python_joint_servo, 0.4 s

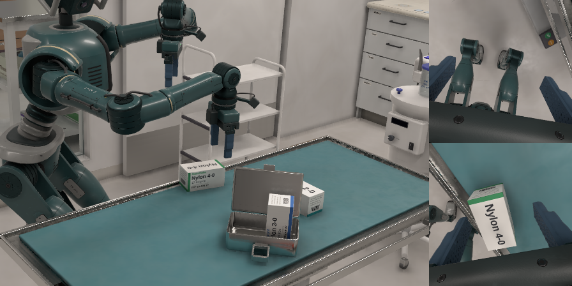R joints 86 40 -74 83 -94 102 14, 527 -226 121, -1 2 -100, 48 -88 -2, 81. L joints 103 12 -72 100 -73 108 -87, 353 -8 245, 0 0 -100, 0 -100 0, 110. Torso joints 305. Camera 624 -1929 822, -6 92 -37, 99 9 5
right.servo_j([1.492, 0.696, -1.294, 1.454, -1.634, 1.784, 0.244])
right.gripper.move(0.081)
left.servo_j([1.800, 0.214, -1.252, 1.751, -1.270, 1.882, -1.520])
left.gripper.move(0.110)
torso.move(0.305)

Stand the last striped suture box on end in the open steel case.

right.servo_j([1.455, 0.647, -1.343, 1.485, -1.643, 1.818, 0.304])
left.servo_j([1.800, 0.215, -1.251, 1.752, -1.270, 1.882, -1.519])
